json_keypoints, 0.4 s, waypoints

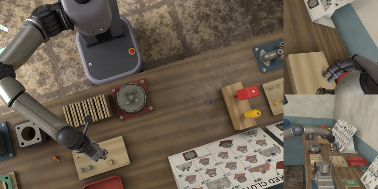R 593 -128 94, 0 0 -100, 88 47 0, 20, tips 13 23 104, 20 55 105, 5 56 105, -8 34 55. Base. Camera 548 61 1122, -11 3 -99, 31 95 0
{"arm": {"points": [593.9, -128.5, 213.5, 576.0, -137.2, 93.5, 610.9, -118.7, 93.5], "thumb": [12.8, 23.4, 104.2], "index": [20.0, 55.3, 104.9], "middle": [5.5, 55.7, 105.1], "ring": [-8.1, 33.8, 55.3]}, "base": [0.0, 0.0, 0.000]}

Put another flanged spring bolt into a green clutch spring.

{"arm": {"points": [657.0, -202.5, 186.5, 639.9, -212.7, 66.5, 674.3, -193.3, 66.5], "thumb": [12.9, 22.7, 104.2], "middle": [5.5, 56.5, 105.3], "ring": [-8.1, 34.1, 55.0]}, "base": [0.0, 0.2, 0.000]}
